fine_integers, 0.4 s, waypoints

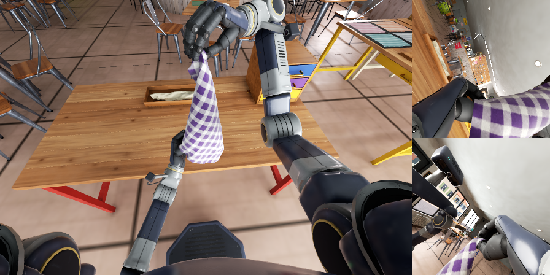R 423 -21 503, -47 68 -56, -32 46 83, 0, tips 15 47 121, 20 56 124, 4 54 124, -13 52 122, -28 54 109. L 439 -2 225, 33 -83 45, -93 -38 0, 0, tips 16 -48 120, 22 -57 125, 4 -53 124, -13 -52 122, -27 -54 110. Base. Head -6 54. Camera 106 -7 663, 58 -6 -81, -10 -100 0
42268,-2144,50276,7613,-24399,-12911,0,1548,4724,12066,2042,5620,12427,361,5413,12402,-1256,5176,12196,-2766,5379,10896,43854,-166,22541,10588,-7150,17298,0,1555,-4763,12047,2193,-5687,12484,443,-5329,12357,-1266,-5194,12190,-2720,-5413,10953,0,0,0,-979,9493

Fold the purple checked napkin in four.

42262,-2149,50281,7619,-24397,-12906,0,1844,6602,11076,1981,4221,11819,475,4839,12185,-1257,5229,12197,-2771,5431,10897,44497,587,22759,10655,-7371,16997,0,1827,-6580,11070,1993,-4088,11884,466,-4870,12143,-1265,-5136,12187,-2720,-5313,10953,1,-2,2,-973,9493
